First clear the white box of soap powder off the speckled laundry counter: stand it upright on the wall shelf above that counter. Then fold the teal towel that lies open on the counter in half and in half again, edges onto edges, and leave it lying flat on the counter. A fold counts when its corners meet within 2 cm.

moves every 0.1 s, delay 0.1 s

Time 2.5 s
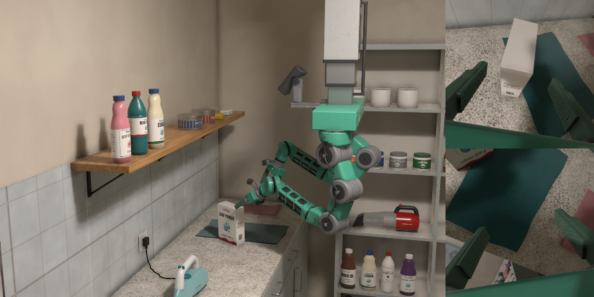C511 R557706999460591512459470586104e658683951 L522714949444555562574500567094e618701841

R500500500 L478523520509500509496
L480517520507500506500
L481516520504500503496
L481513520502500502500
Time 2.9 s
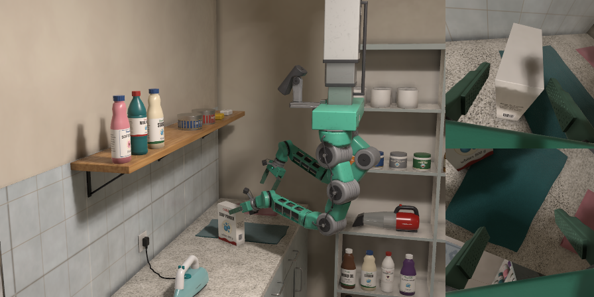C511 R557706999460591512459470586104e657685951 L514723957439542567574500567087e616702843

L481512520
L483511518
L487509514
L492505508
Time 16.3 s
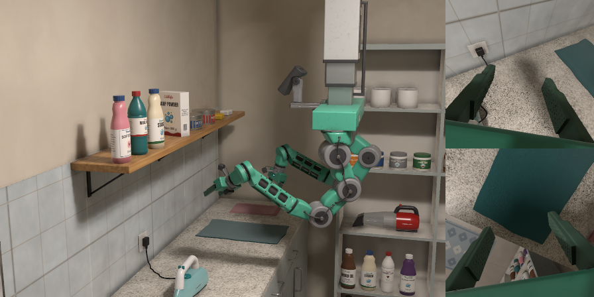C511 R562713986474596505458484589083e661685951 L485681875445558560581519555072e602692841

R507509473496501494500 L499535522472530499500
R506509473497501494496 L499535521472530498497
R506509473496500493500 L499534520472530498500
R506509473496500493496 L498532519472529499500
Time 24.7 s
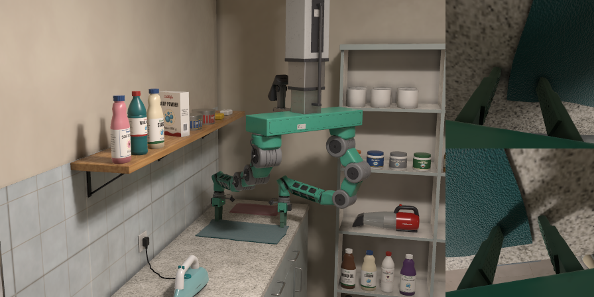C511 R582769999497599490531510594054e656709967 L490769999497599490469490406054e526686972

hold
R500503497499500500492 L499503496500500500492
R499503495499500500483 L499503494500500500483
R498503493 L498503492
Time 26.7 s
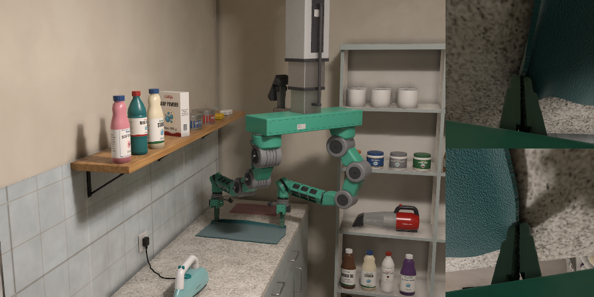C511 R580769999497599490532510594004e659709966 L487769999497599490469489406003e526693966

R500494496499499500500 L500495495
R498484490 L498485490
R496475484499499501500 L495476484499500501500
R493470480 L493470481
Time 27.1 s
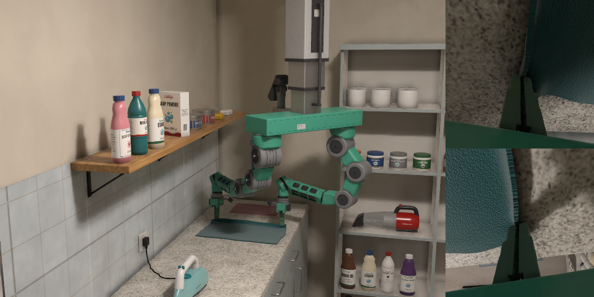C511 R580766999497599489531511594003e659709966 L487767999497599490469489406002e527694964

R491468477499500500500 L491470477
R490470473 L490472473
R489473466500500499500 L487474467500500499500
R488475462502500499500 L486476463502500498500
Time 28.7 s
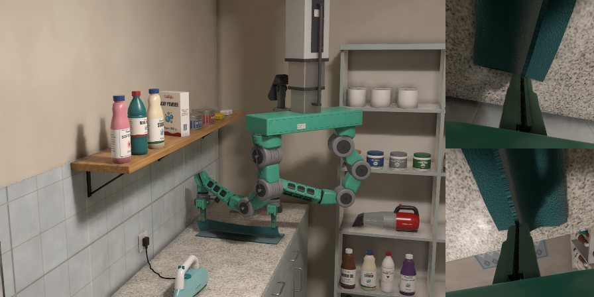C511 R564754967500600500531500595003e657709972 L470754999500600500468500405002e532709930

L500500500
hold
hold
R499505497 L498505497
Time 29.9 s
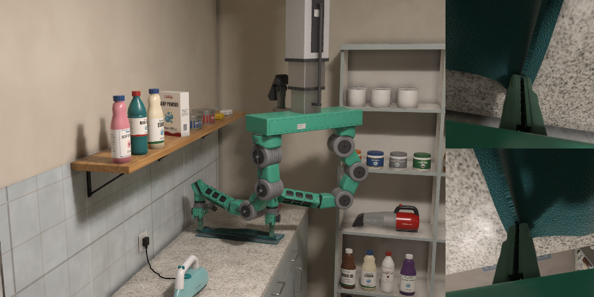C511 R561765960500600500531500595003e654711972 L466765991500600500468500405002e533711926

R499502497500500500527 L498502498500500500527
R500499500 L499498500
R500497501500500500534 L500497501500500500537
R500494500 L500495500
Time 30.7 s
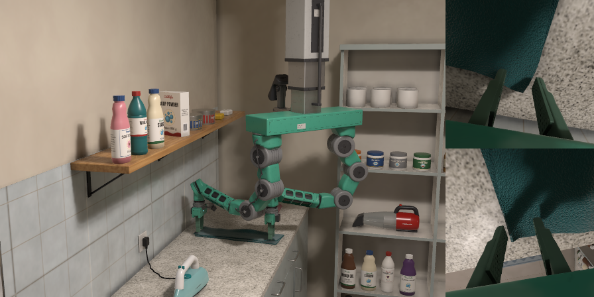C511 R560763959500600500530500595040e653711972 L465763990500600500469501405040e534711926

R500475502 L501475499500499500500
R502477511 L507477498500497501500e503500498
R506484524499500500506 L515484497501493501506
R511487540 L527487494501488500500
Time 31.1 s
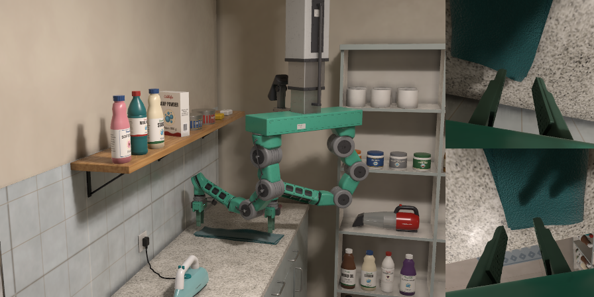C511 R561754961500600500530500595040e653710972 L467754989499600501472501404040e534710926

R513485552498500501509e514490497 L535484492501485500509e511500491
R513483558e509493498 L539483491501483500500e524499479
R515483560499500501511e507490494 L543484491502481501504e516499486
R514485559499500500500 L550487488502477501500
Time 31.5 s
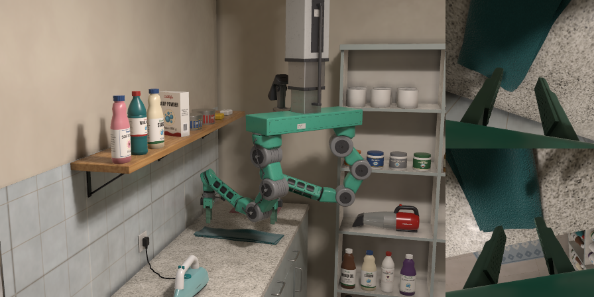C511 R566748981499600497530503595048e657708971 L480748986498600502492502400050e541711919

R515488558498500500500 L556489487502474501500
R513490555 L562493485502472500500
R512492550499500500500 L562494485502472500500
R510494546 L563497485503471500500
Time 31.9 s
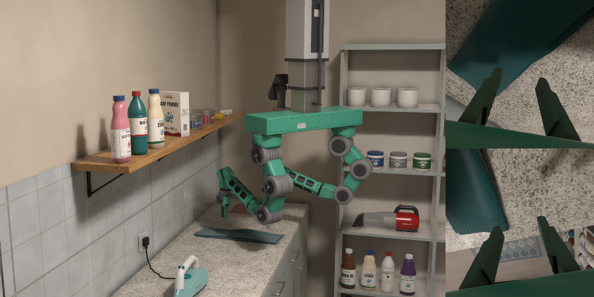C511 R571743999498600494530506595051e656705969 L502744981496600504526505404051e553711906

R510495543499500500500 L562498485503471501500
R510496541 L563499484502471500500
R509497541499500501500 L563499485502471500500e489490456
R509497541e488494509 L563500485502471500500e477497463
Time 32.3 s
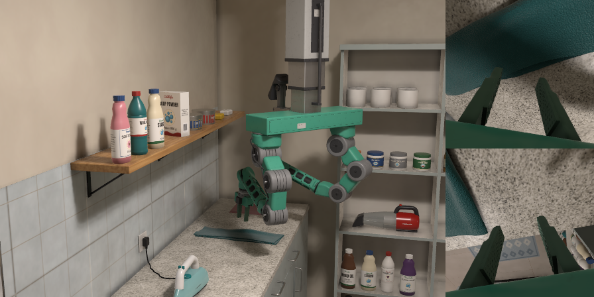C511 R575742999498600492530508595051e652703971 L526743975492600506561509421051e558705886

R509497540 L563500485503471500500e467499473
R510496539500500500500 L563499484502471500500e460498485
R509497538499500500500 L561500484502472500500e458498497
R507496532 L551500488502477500500e465501508
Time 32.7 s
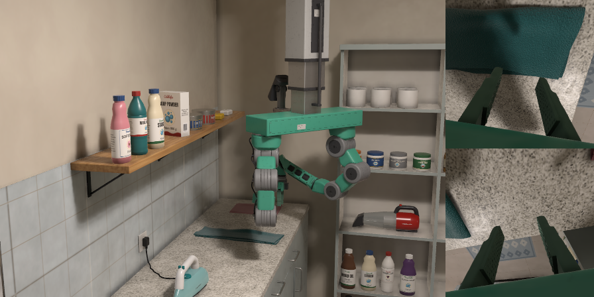C511 R579741999497600491530510595051e647701975 L550742969488599506586513450051e547704875

R505498525 L539501491501483500500e476501511
R503499513 L522501494500490499500
hold
L502501499
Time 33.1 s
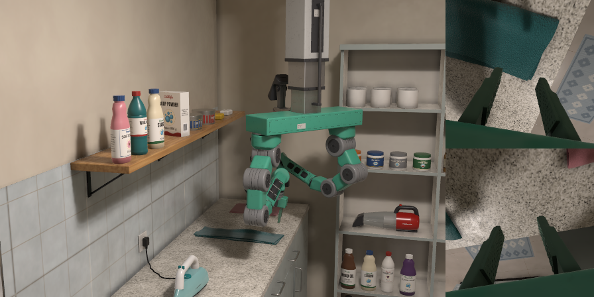C511 R581740999497599490530510595051e643699980 L563742965486599505594514469051e536704878

R500500500
hold
hold
L503509502500500501497
L506519505501500502493
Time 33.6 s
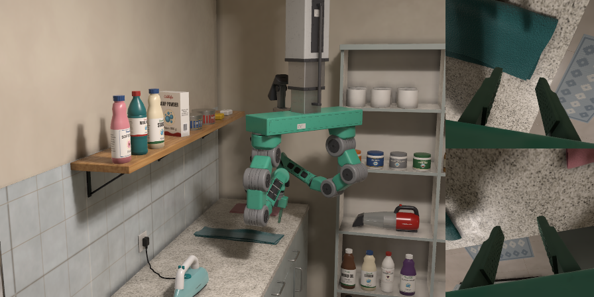C511 R581740999497600491530510595051e643699980 L563742965487599505594514469051e536704878

L510532508501500503500
L513538510501501504490
L512538509501501504500
L509532507
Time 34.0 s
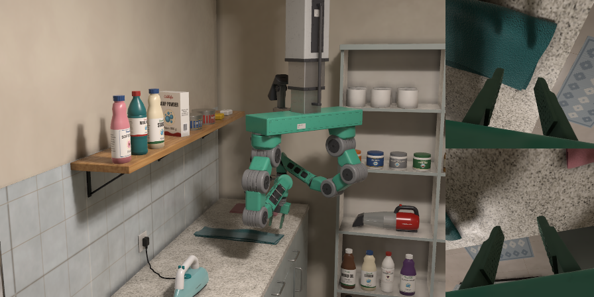C511 R581740999497600491530510595051e643699980 L566753968483598505594518469043e535707881

L505525504501500501500
L503521502
L502519501
L501517500
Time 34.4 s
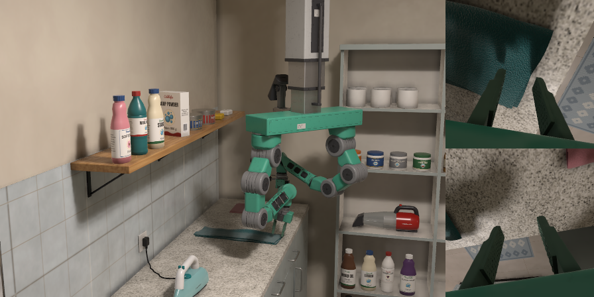C511 R581740999497600491530510595051e643699980 L569764970481598506593520469041e534709884

L499511500
hold
hold
L500500500
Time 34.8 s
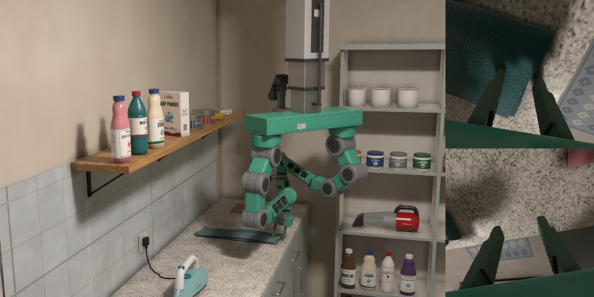C511 R581740999497600491530510595051e643699980 L569769970481598506593520469041e534710884

hold
L500501500
L500502500
L499504500
L499504500
hold
L499504500
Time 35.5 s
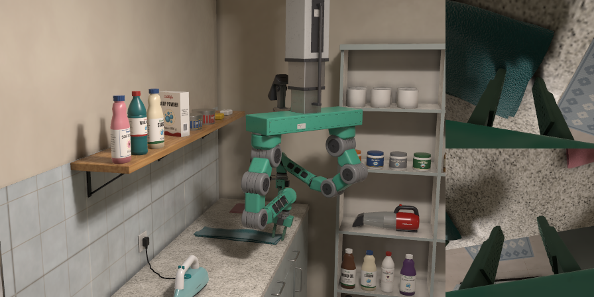C511 R581740999497600491530510595051e643699980 L569769970482598506593520469041e534710884

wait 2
L497504501500500501493
L496504501500500501486
L494504501
L493504502501499502479
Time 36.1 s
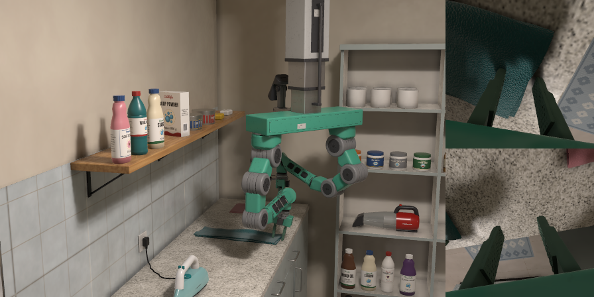C511 R581740999497600490530510595051e643699980 L569769970482598506593519469041e535710884

L492504502
L493503502500500501477
L495502501
L496501501500500500490
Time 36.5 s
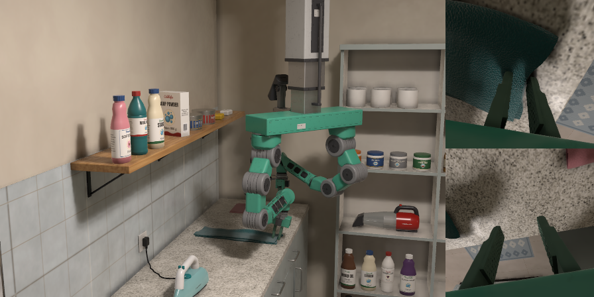C511 R581740999497600491530510595051e643699980 L567770971481598506593520469018e535710883

L495501501500500500494
L495501501500500500493
L495501501500500500495
L495502501
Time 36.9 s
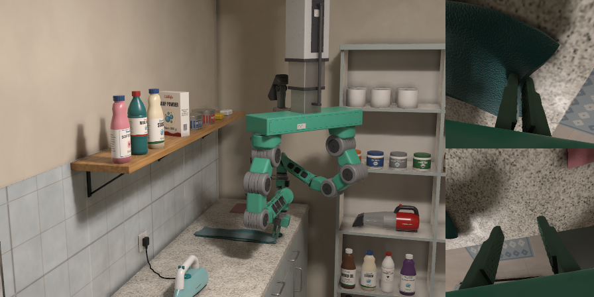C511 R581740999497600491530510595051e643699980 L565769971481598506593520469008e536710882

hold
hold
R500500500
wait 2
L494495500
L489485502
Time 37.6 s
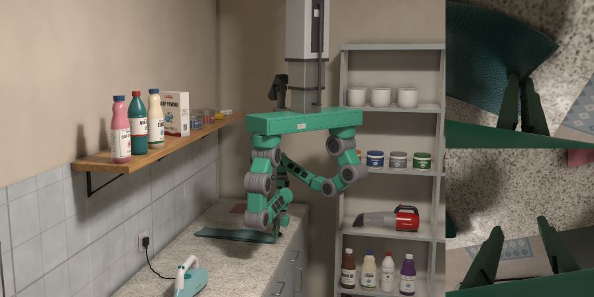C511 R581740999497600491530510595051e643699980 L565769972481598507593520469007e536709882

L484476504499500499500
L482470505499500498500
L480466506499500498500
L478466506499500498500
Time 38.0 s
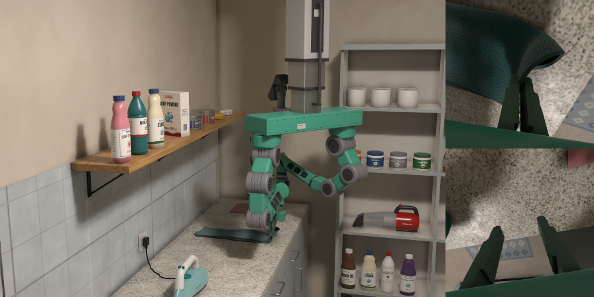C511 R581740999497600491530510595051e643699980 L559761973483598506593518469005e539709881

L476468508499499498490
L474469509499499498500
L470469509499500498500
L468469510499500498500
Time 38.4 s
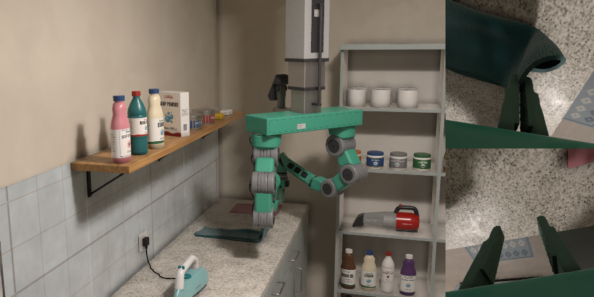C511 R581740999497600491530510595051e643699980 L550748976486599504594514470005e545708882

L463469512499500498500
L460471513499500498500
L458473514499500497500
L456476514499500497500
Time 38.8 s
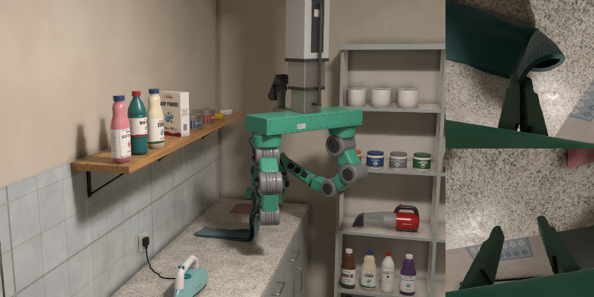C511 R581740999497600491530510595051e643699980 L536736981490599503594511469004e552707891

L454481515499500497500
L453488516499500497500
L452496516499500496500
L452503516499500496500
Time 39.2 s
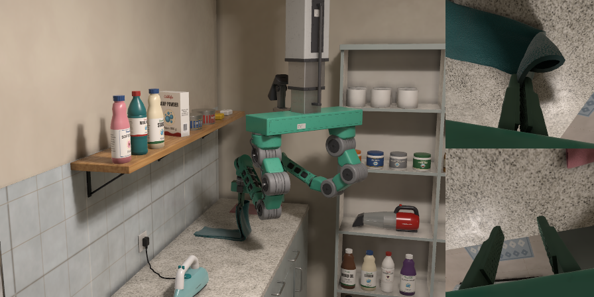C511 R581740999497600491530510595051e643699980 L519729986495600501595505469004e552704904

L452511515498500495500
L454516515498500495500
L456520515499500495500
L459522514499500496500
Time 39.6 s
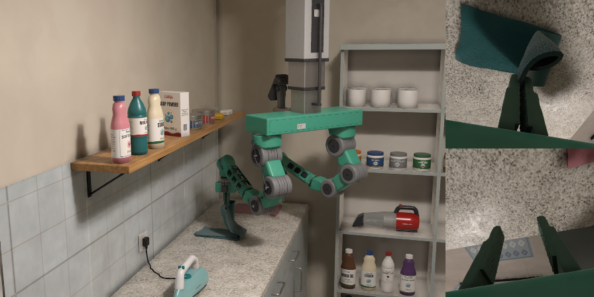C511 R581740999497600491530510595051e643699980 L500732992502600499595498469004e545703918

L464523512499500496500
L469523511499499497500
L473525510499499497500
L476527509499500497500
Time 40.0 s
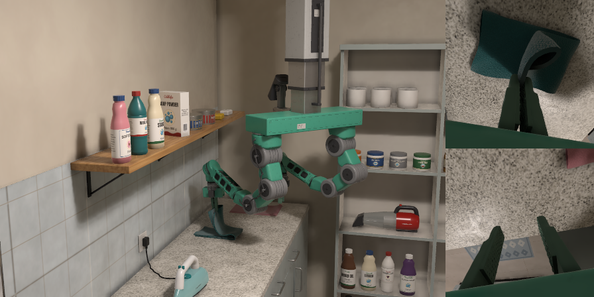C511 R581740999497600491530510595051e643699980 L485740997508600497595492469004e536704928

L481525507499500497500
L485521505500500497500
L492513504
hold
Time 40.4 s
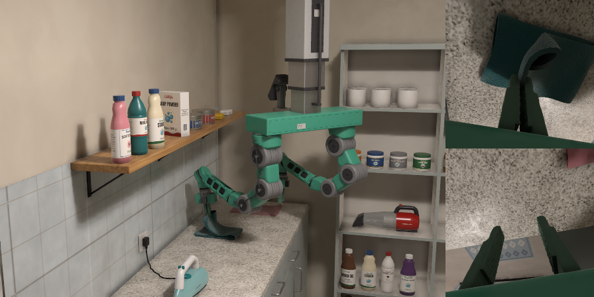C511 R581740999497600491530510595051e643699980 L477749999512599496594487469004e530706933

hold
hold
L501500500499500500500
Le503478497
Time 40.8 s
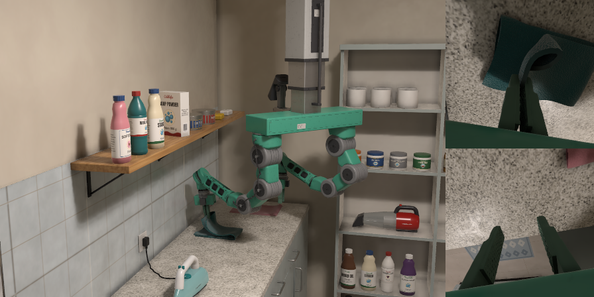C511 R581740999497600491530510595051e643699980 L476751999512599496594487469004e530706933

L500500500
hold
L499501500
L497505501
L493510502
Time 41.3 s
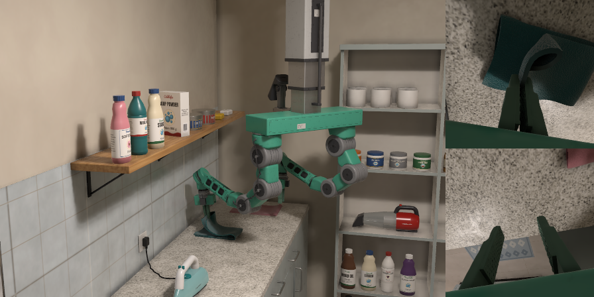C511 R581740999497600491530510595051e643699980 L476751999512599495594487469004e530706933

L489515503
L487517504
L486518504501500501500
L487519504
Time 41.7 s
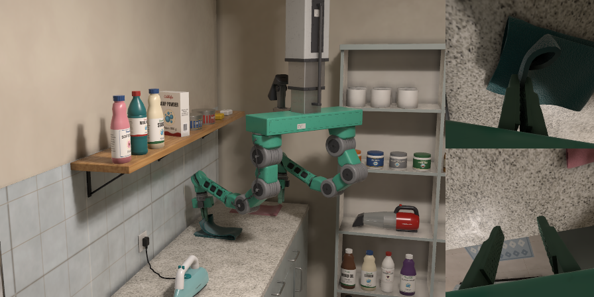C511 R581740999497600491530510595051e643699980 L473756999513599495594487469004e528706935

L488517503
L490514503500500501511
L493507502
L498503500500500500526
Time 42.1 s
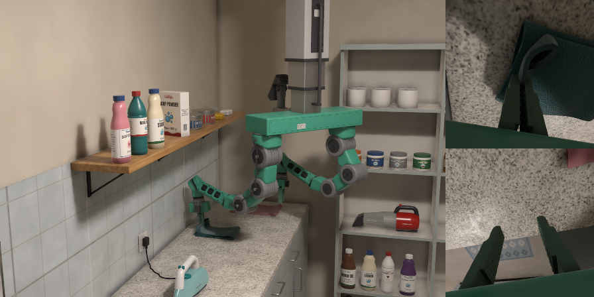C511 R581740999497600491530510595051e643699980 L468762999512599496594488469004e525707937

L499498500
L500496500500500500530
L500494500
L500493500
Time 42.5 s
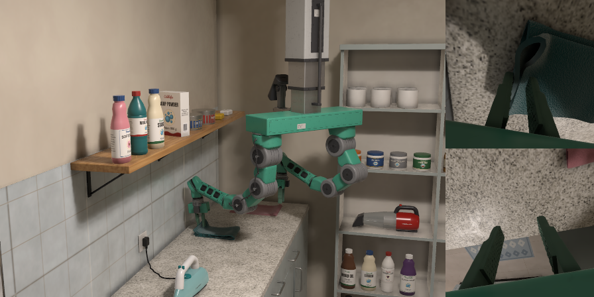C511 R581740999497600491530510595051e643699980 L467763999512599496594488469025e525707937

hold
L500498500
hold
hold
hold
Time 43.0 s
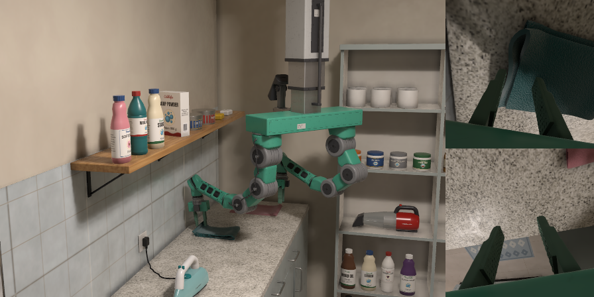C511 R581740999497600491530510595051e643699980 L467761999511599496594488469040e525706937

L500491500501500501500
L500480500501500501504
L500469500
L501465498500500500508
L505463493500500501500
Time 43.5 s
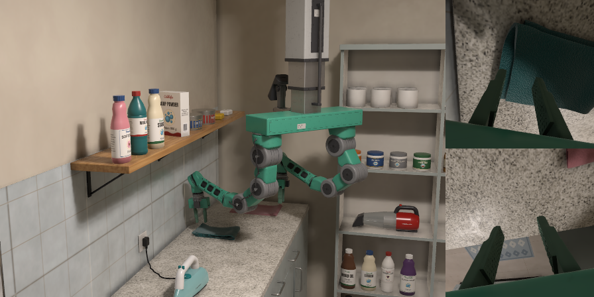C511 R581740999497600490530510595051e643699980 L467754999510599497594489469040e525705937

L510466484501500503511
L518468473501500504500
L523470464502500506506
L526472460502500506500
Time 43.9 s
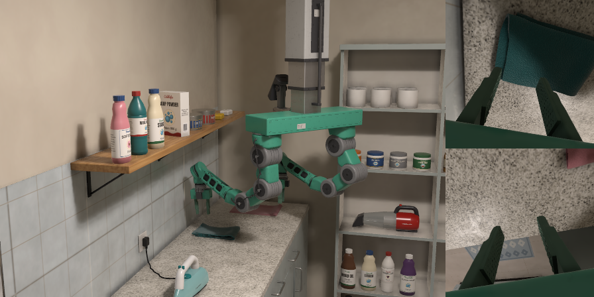C511 R581740999497600490530510595051e643699980 L471741997507600498595493469053e529703932

L525475460502500506500
L520480468501500505500
L514486477500500503500
L508493488
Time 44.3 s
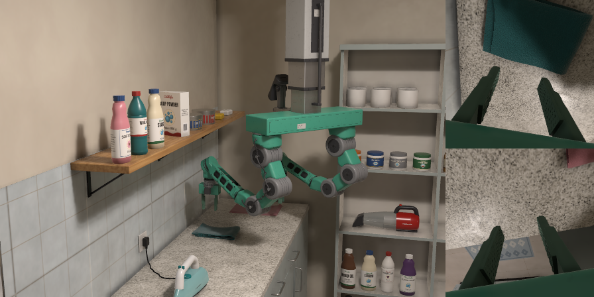C511 R581740999497599490530510595051e643699980 L480730983498600502595503469058e542704919

L503497495500500500500
hold
L500501500
hold
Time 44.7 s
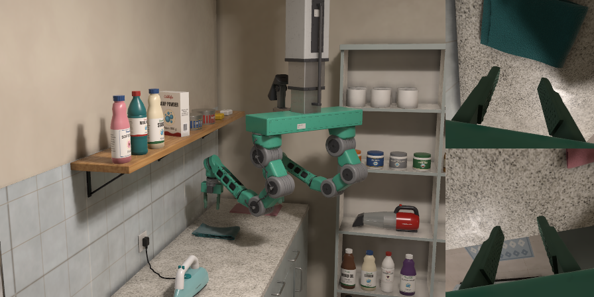C511 R581740999497600490530510595051e643699980 L482728980496600502595504469058e544703916

L498504502
L494509504499500499500
L488518508498500497491e490499509
L482527512498500495500e485497514
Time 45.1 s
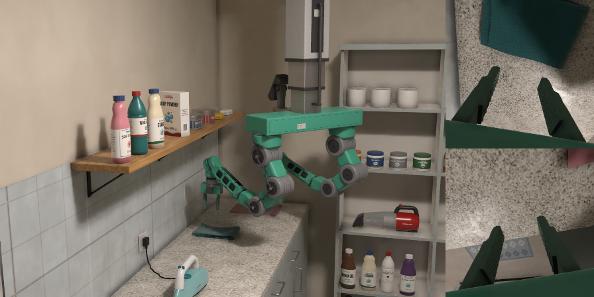C511 R581740999497600491530510595051e643699980 L481730980497600501595503469058e543704917

L478534514498500494483e480499517
L475538515498500493500
L475537515498500493477
L476535515498501494500
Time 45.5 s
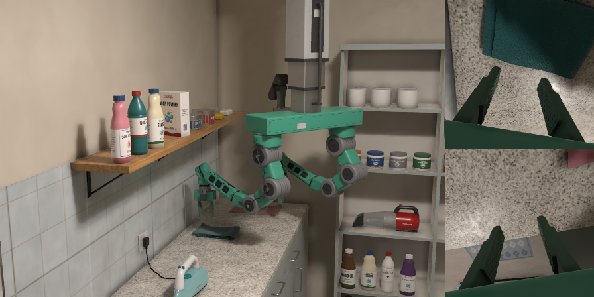C511 R581740999497600491530510595051e643699980 L473742985505600498595494469054e536703923

L481532513499500496487
L486526509499500497500
L491520506
L493517504500500499500
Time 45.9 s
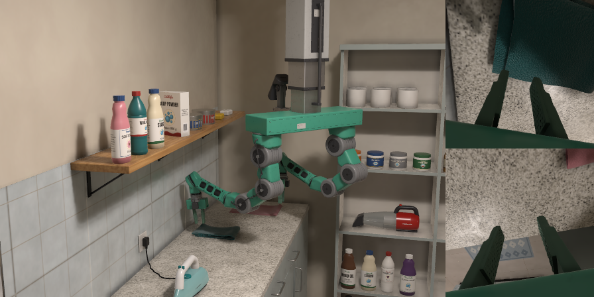C511 R581740999497600491530510595051e643699980 L466754990513599495594486469033e528704930

L495517503500500499500
L497518501
L499518501
L500517500
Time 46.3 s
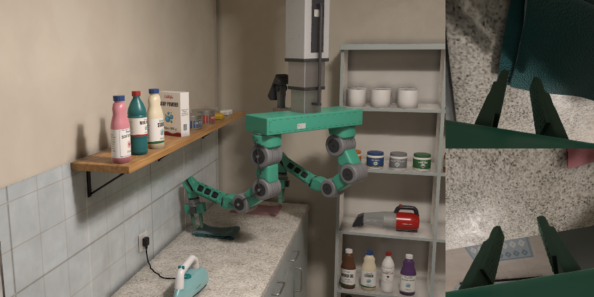C511 R581740999497600491530510595051e643699980 L464761992514599495594485469033e525704932

L500513500
hold
L500502500500500500497
hold
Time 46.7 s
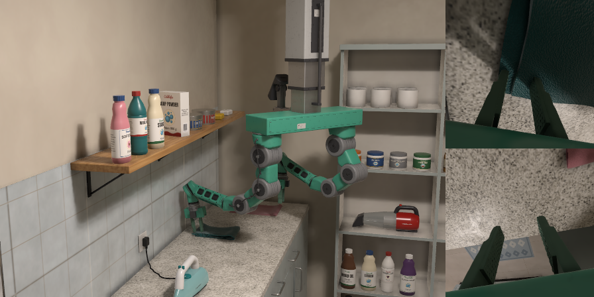C511 R581740999497600491530510595051e643699980 L464766992514599495594485469033e525705932

hold
L500500500500500500496
L500500500500500500508
hold
hold
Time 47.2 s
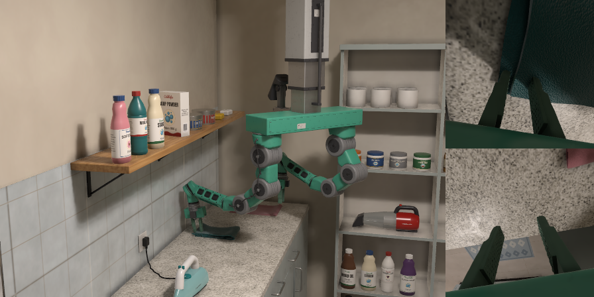C511 R581740999497600491530510595051e643699980 L464766991514599495594485469029e525705932

hold
L500501500
hold
L501502500
hold
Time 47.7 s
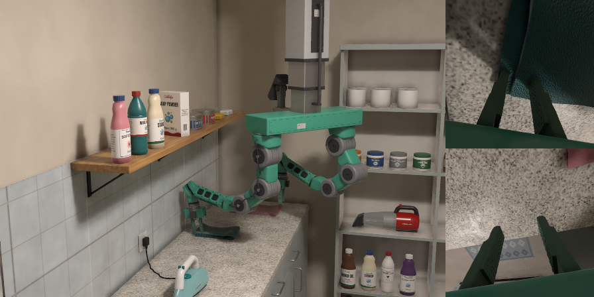C511 R581740999497600491530510595051e643699980 L464767991514599495594485469030e525705932

L500502500
hold
hold
hold
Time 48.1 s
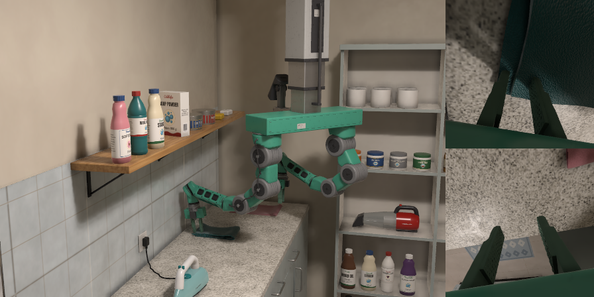C511 R581740999497600491530510595051e643699980 L464767992514599495594485469030e525705932

hold
hold
L501501499
hold
hold
L500501500
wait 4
L500502500
hold
hold
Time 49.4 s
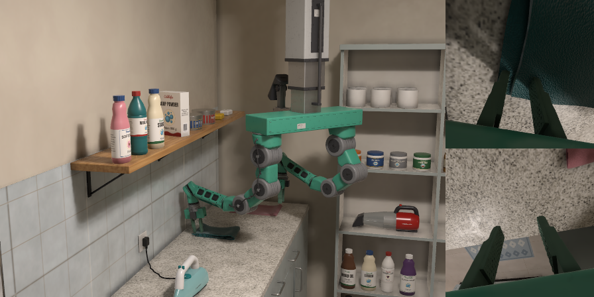C511 R581740999497600491530510595051e643699980 L464767991514599495594485469030e525706932

hold
L502501499500500501494
L503501499500500501490
L505501499500500500490
L505502499500500500490
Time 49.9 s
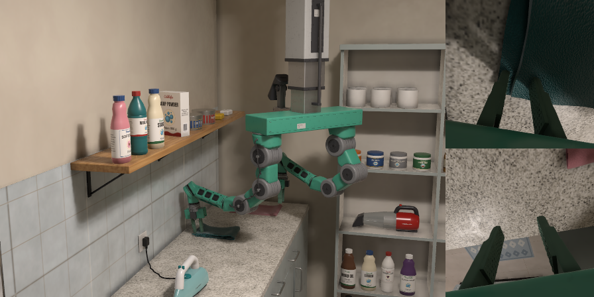C511 R581740999497600491530510595051e643699980 L464767991514599495594485469030e526706932

L505502498
L505502498500500500490
L504501499500500500490
L505502499500500500491
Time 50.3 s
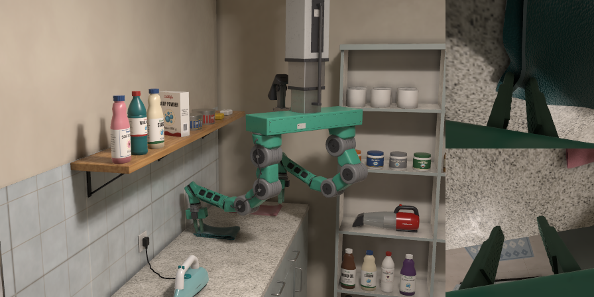C511 R581740999497600491530510595051e643699980 L466767991514599495594485469018e527706931

L505502499500500500493
L506503498500500499495
hold
hold
